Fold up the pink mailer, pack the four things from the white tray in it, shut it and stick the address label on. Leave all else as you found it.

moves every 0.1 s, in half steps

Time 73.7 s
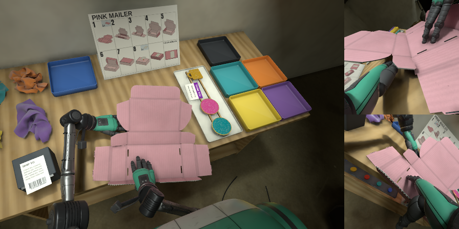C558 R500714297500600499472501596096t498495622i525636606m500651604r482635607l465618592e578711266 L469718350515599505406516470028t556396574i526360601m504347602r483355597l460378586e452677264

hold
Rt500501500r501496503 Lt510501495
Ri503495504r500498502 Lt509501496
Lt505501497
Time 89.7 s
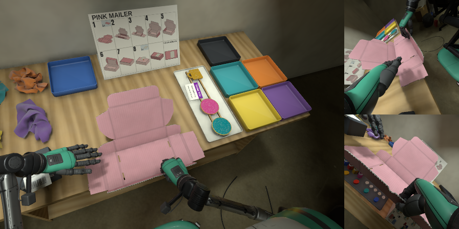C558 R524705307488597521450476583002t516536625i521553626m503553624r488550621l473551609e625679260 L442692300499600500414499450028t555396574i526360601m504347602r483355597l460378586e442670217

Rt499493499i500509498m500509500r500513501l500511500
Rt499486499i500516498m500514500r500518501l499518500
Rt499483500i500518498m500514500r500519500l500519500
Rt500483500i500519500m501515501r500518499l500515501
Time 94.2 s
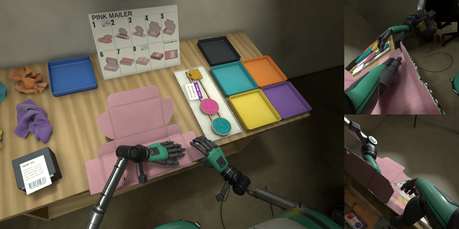C558 R557708333442557558459418541077t515501624i521593625m504593625r487593622l472595607e653655255 L522721322518598499409516461031t555396574i527357595m505344598r483353595l460378586e464676237

R501500503 Li500501500m498508509r499506507
Li500501502m498509510r499507507
Li500500502m498510510r499507508
Li500501503m499510511r499505505
L495516496r499507508
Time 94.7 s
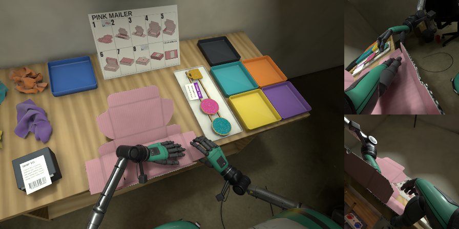C558 R557708333442557558459418540077t515501624i521593625m504593625r487593622l472595607e653655255 L522721322518598500409516461030t555396574i527357597m504345599r482355596l460378586e464676237

R501498503 L491520495i500499500r499505506
R505488504 L491524495i499500500m499511511
R506478507498500499500 L489524494i499500500m499511512
R505472508497500497500 Li500501500m498512513
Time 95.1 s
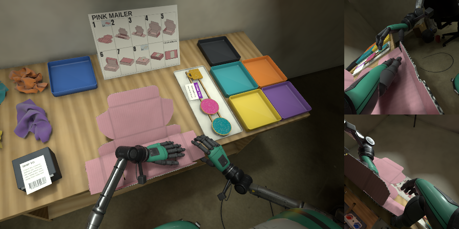C558 R558705333442558557459419541078t515500624i521593625m504593625r487593622l472595607e654653256 L521721322518598500409517461031t555396574i526356596m504343598r482353595l460378586e464676236

R500468511496500494500 Li500501501
R494468511494500493500 Lm499514515r499507508
R487470512492500493500 Li500501502m499515515r499507509
R483474513491500490500t498503501e497510484 Lm499515516r500508509
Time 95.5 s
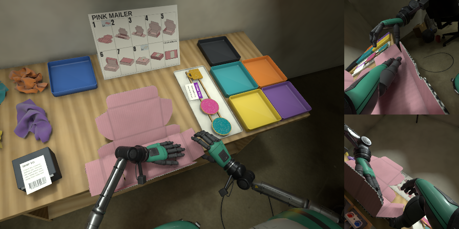C558 R557700335445564554455423545081t516497624i521593625m504593625r487593622l472595607e656650256 L521721322518598501409517461031t555396574i527356596m504344598r481353595l460378586e464676236

R480476514491500490500t498504501 L493522495m499516516
R480480514492500493500 Lm500517516r500507508
R483486513494500493500t498508501e479540471 Lr501508508
R481486512494500493500t498509501 Lm501517516r501508508
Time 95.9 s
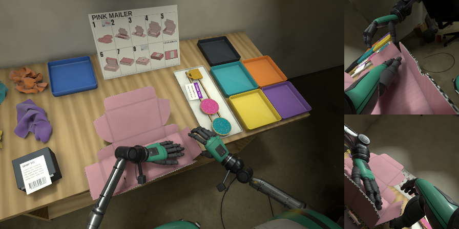C558 R554696337449569551451428549081t514497624i521593625m504593625r487593622l472595607e653656250 L521721322519598501410518461030t555396574i526356597m502345599r481354596l460378586e464676236

R472484511492496493500t499509501 Lm502517516r502507508
R471488510490496492500t500508501 Lm502517516r502508509
R486498510493498491500 Lm502517517
R496502505t502504501 Lm502518517r502509509
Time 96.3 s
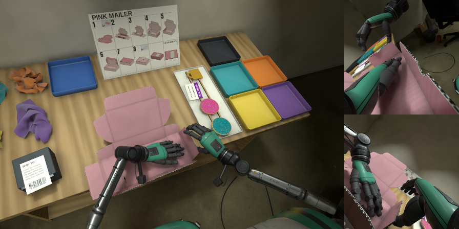C558 R550694338452574546446433551075t513503625i521593625m504593625r487593622l472595607e654649262 L521721323519598501410518461030t555396574i527356597m504345600r482354597l460378586e464676236

Rt503502501 Lm502519518
hold
Rt503500500 Lm502519518
Rt503500500 Lm502519518
